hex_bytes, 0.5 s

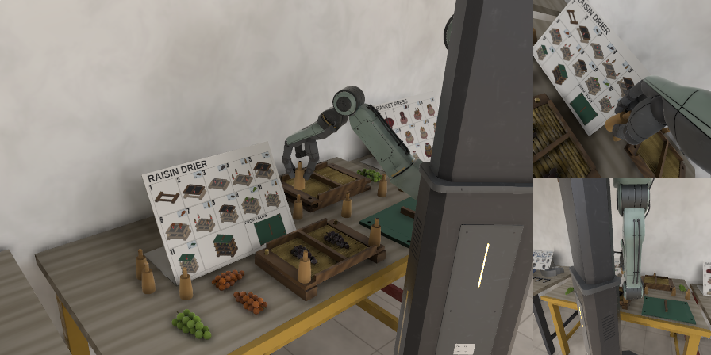R 104 574 1318, 0 100 1, -88 -1 48, 20, tips 19 36 148, 31 75 150, 8 74 149, -13 52 67. Base. Camera 782, 0 41 91, 100 -1 0

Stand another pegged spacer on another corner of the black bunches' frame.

DA17D59738057FE4C7F55800800800800800800800800800800800800800800800
